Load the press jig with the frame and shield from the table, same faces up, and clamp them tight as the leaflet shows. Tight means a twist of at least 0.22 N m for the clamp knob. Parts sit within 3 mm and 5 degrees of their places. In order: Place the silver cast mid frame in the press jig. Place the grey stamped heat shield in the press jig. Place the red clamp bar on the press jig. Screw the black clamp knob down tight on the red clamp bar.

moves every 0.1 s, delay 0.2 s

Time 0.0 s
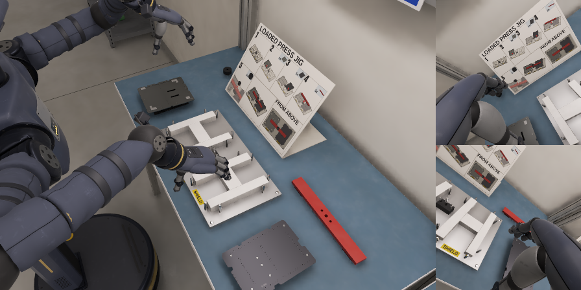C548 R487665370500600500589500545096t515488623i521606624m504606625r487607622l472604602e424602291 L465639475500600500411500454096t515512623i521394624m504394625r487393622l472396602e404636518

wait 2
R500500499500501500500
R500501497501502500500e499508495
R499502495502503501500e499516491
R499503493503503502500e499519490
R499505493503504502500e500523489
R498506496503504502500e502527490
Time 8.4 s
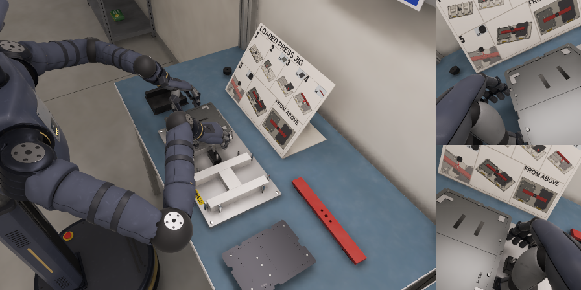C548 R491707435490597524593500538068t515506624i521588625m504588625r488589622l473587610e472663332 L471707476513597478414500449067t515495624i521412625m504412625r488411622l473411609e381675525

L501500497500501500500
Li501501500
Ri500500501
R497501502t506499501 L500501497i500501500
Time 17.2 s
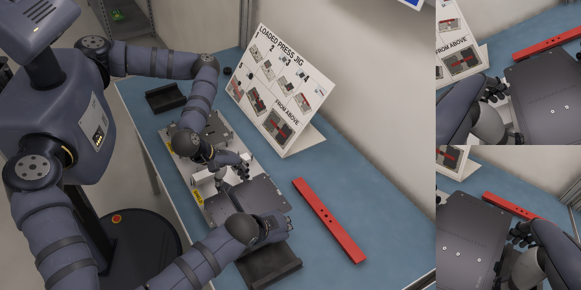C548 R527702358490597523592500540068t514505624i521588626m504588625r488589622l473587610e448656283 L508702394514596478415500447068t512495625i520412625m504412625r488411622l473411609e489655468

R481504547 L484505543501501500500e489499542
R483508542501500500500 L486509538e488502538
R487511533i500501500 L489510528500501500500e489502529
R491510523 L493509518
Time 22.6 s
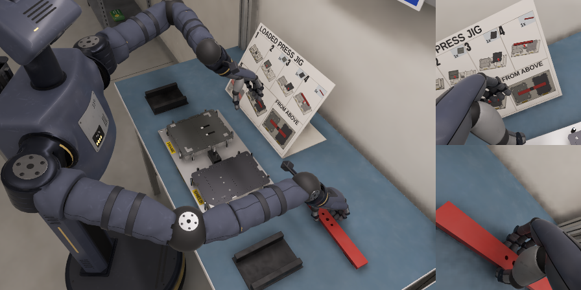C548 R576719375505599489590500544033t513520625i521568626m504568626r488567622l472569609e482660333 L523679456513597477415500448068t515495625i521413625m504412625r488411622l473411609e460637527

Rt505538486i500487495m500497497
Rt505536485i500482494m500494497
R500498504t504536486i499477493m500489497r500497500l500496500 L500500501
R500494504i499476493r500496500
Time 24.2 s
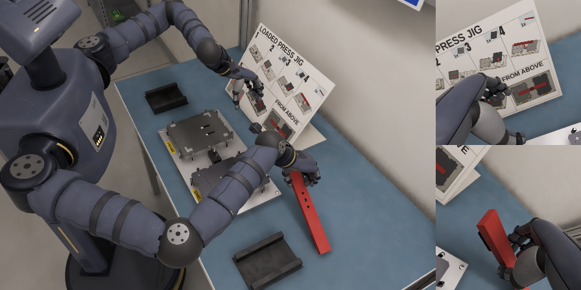C548 R552696392506599489590499544030t513525624i521570625m504570626r488563621l472567609e480650321 L523679456513596477415500448068t515495625i521413625m504412625r488411622l473411609e460637527

R456498529i499481494e503499508
R456499530r500501501e504497510
R457499529r500499500e505498514
R456499529e506500518
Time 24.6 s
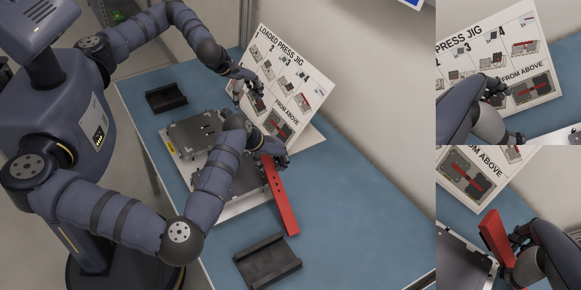C548 R533695404506599489590499544030t513525624i521570625m504570626r488563621l472567609e480650322 L523679456513597477415500448068t515495625i521413625m504412625r488411622l473411609e460637527

R456499529500499501500m501489495r500501500e506501521
R457499529e506501524
R458500528e506500527
R460503526499500500500t505532488i500480494m500488495r500499500
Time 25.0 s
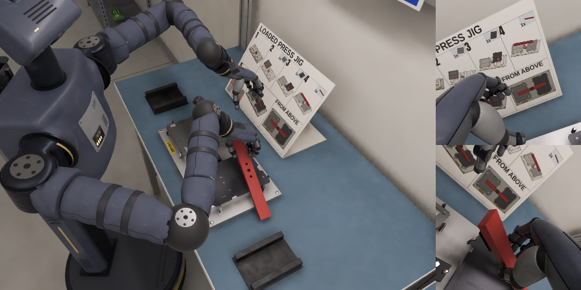C548 R514695417506599490590500544030t513525624i520570625m504570625r488562621l472567609e482650329 L523679456513597477415500448068t515495625i521413625m504412625r488411622l473411609e460637527

R464505523t505534488i500479494
R471506521t507534487i500480494r501496499
R479506516
R490504508t504520491i499490497m501491499l500499500
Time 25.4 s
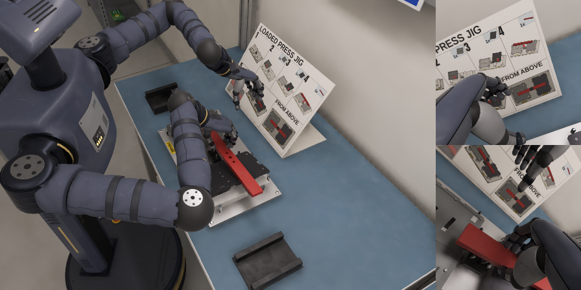C548 R496697429506599489590499545006t514540620i521557622m504565623r488562621l472567609e485652343 L523679456513597478415500448068t515495625i521413625m504412625r488411622l473411609e460637527

R497503501t502507498i499494499m500498502 L500500499
Rt499481507i500507503m500506504r499504502
Rt500481507
R502500499t500481506i501509502m500507502r499506501l500502500
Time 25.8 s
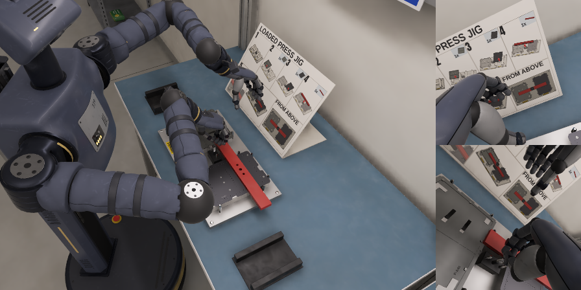C548 R494698431506599489590500545000t515548618i520557623m504558622r488560620l472566609e485653345 L523679456513596477415500448068t515495625i521413625m504412625r488411622l473411609e460637527

R509497492501499501500t500483502i500513501m500512501r500510500l500511500
R518495483502499502500t500483501i500516501m500516501r500514500l500513500
R525494475503500502500t500487500i500513500l500511500
R529492472504500503500r500508500l500507500
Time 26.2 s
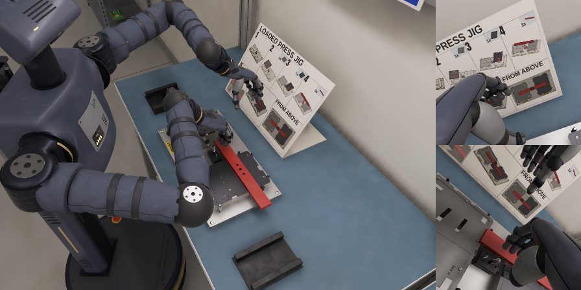C548 R496697429505599490589500545030t515525624i521570626m504570625r487570622l472573609e485653343 L523679457513596477415500448068t515495625i521413625m504412625r488411622l473411609e460637527

R529491471504500503500l500503500e492496464
R529492473504500503500e492493469
R525493477503500502500e492497474
R519494482502500501500e494499483
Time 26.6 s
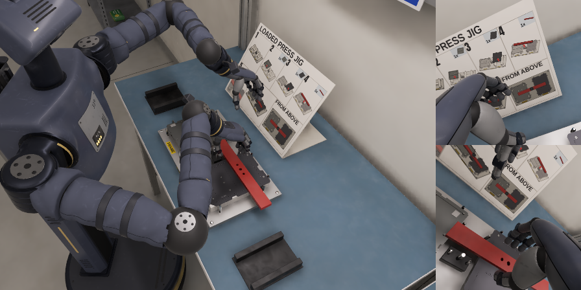C548 R509694416500600496589502545050t515515624i521579625m504580626r487580622l472582609e482652328 L523679456513596477415500448068t515495625i521413625m504412625r488411622l473411609e460637527

R510497490
hold
R500500500500500500500
hold
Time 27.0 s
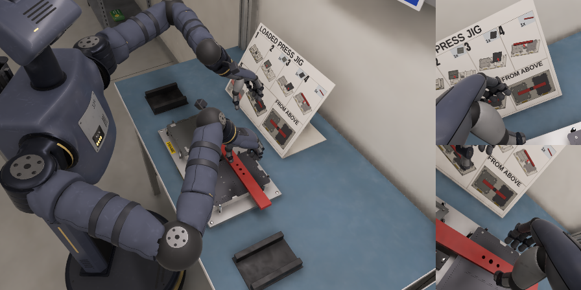C548 R515692410499600498589502546050t515515624i521580625m504580626r487580622l472582609e479651320 L523679456513597477415500448068t515495625i521413625m504412625r488411622l473411609e460637527

R500502500
R500513500
R499524501
R499530501
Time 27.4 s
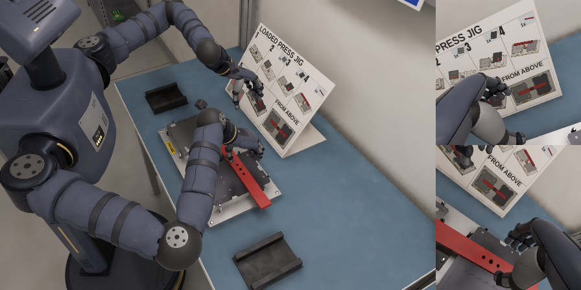C548 R516693410499600498589502546050t515515624i521580625m504580626r487580622l472582609e479651320 L523679456513596477415500448068t515495625i521413625m504412625r488411622l473411609e460637527

R500529500t500505500i500496500m500495500r500496500l500496500
R499524500501499500500t500513500i500488500m500487500r500488500l500488500
R499516499i500488500m500487500r500488500
R500507499500500500500t500511500i500488500m500492500r500489500l500489500
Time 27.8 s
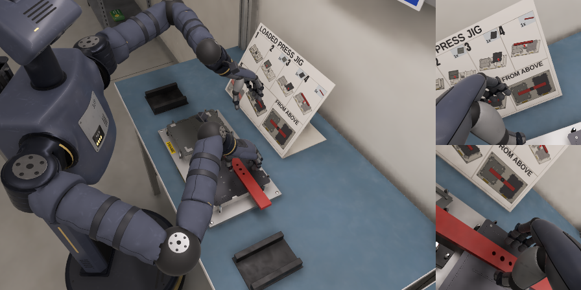C548 R515706410498600498589502546045t515517624i521578625m504577626r487578622l472579609e478658320 L523679456513596477415500448068t515495625i521413625m504412625r488411622l473411609e460637527

Rt501508498i500497499m500499498r500498499l500498500
Rt502524492i500491497m500496497r500496499
Rt504537484i499485494m500492496r501495499
R500502500t504537485i499483495r501495499
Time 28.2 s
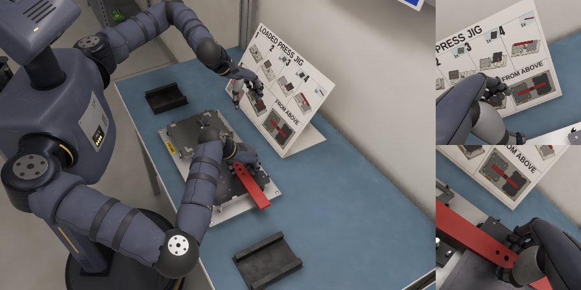C548 R515708410499600499589502546032t515523625i521570626m504570626r487569622l472568609e477660320 L523679456513596477415500448068t515495625i521413625m504412625r488411622l473411609e460637527

R500501500t503537485i499479494m500487497r501494498l500497500
R500496500m501487496
R501490500e502491500
R501479501m501488496
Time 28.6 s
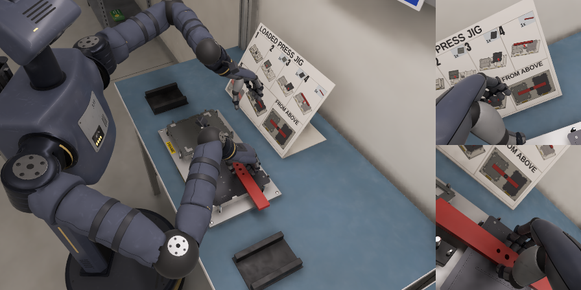C548 R515708410498600499589502546030t516526624i521570625m504570625r488570622l472568609e477660320 L523679456513596477415500448068t515495625i521413625m504412625r488411622l473411609e460637527

R498470502
R491470507
R484476514t502535485r500496499
R476485522501501499500
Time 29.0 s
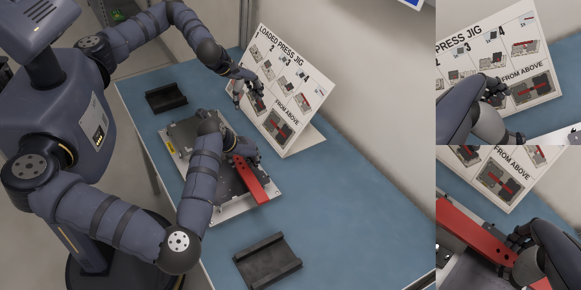C548 R515699411498600499589502546030t516525624i520570625m504570625r488569621l472566609e478656320 L523679456513597477415500448068t515495625i521413625m504412625r488411622l473411609e460637527

R470493527
R468499528t501534486i500480494m500489496e508500526
R470503525500500499500e506502526
R478505519e504503521
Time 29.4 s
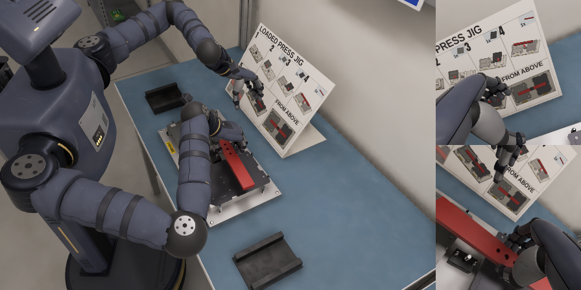C548 R504694421499600500589501545030t516526624i520571625m504570626r487569621l472566609e481654327 L523679456513597477415500448068t515495625i521413625m504412625r488411622l473411609e460637527

R485506513e503502515
R492503507t500533487
hold
hold
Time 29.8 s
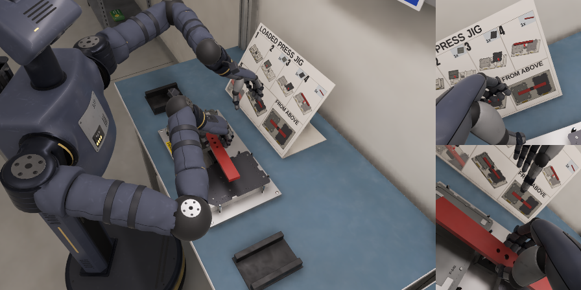C548 R495697429500600500589500545030t516526624i521571625m504570626r487569621l472566609e484655337 L523679456513596477415500448068t515495625i521413625m504412625r488411622l473411609e460637527

hold
R499500499500499499500
R499502499500497499500i500481494
R499503500500496499500
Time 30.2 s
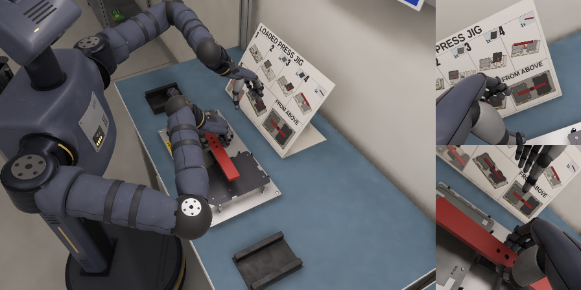C548 R495697429500600500589500545030t516526624i521570625m504570626r487569621l472566609e484655337 L523679456513596477415500448068t515495625i521413625m504412625r488411622l473411609e460637527

R499503500500496498500
R499504499
R500504500
R500505500
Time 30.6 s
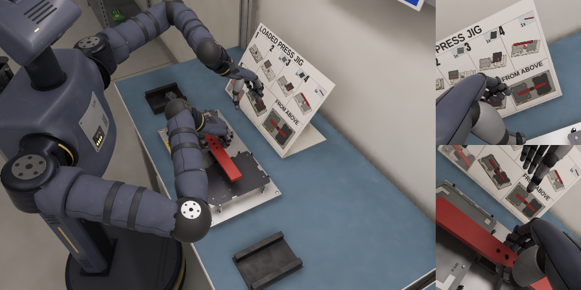C548 R494699429503600500586498550030t516525624i521570625m504570626r487569621l472566609e483656336 L523679456513596477415500448068t515495625i521413625m504412625r488411622l473411609e460638527

R500505500
hold
hold
hold
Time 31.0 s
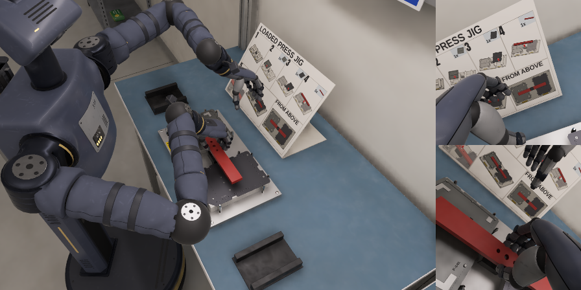C548 R495702429502600500586498550030t516526624i522570625m504570626r487569621l472566609e483657336 L523679456513597477415500448068t515495625i521413625m504412625r488411622l473411609e460638527

R499502500
R499506500
R500508500
R500508500
R499507499
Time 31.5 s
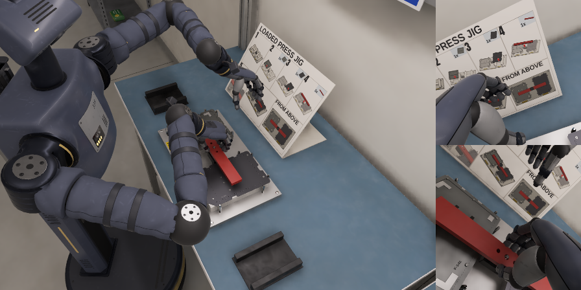C548 R495704429503600500586498550030t516526624i522570625m504570626r487569621l472566609e483658336 L523679456513596477415500448068t515495625i521413625m504412625r488411622l473411609e460638527

R499504500
R500501500
hold
hold
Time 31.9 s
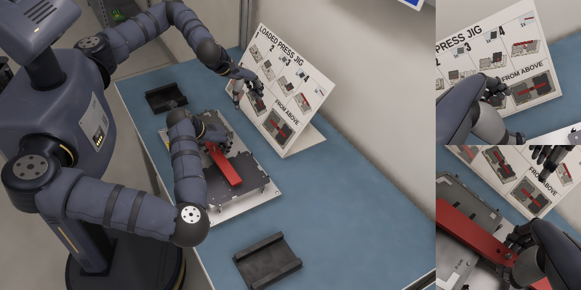C548 R495706429503600500586498550030t515526624i522570625m504570626r487569621l472566609e482660336 L523679456513597477415500448068t515495625i521413625m504412625r488411622l473411609e460638527

R500501500t499517495i499490497m501494498r500498500
R500500500t500499500i500499500m500499500r500499500
R499498500t500499500i500502500m500502500r500502500l500502500
R499494500t500498500i500503500m500503500r500503500l500503500
R499485500t500498500i500504500m500504500r500504500l500505500
R500477500t500491500i500507500m500507500r500508500l500512500
